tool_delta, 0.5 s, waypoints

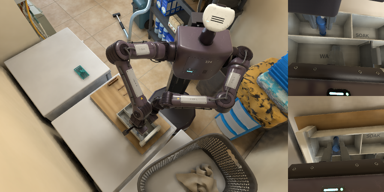R 0 1069 295, 1 100 0, -69 0 72, 18. L 14 1108 356, -51 80 -32, -64 -11 76, 0. Base. Camera 1149, 3 90 44, 100 -3 0

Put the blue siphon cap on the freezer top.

R500500475500500501482 L496498507501498501500 B500500500
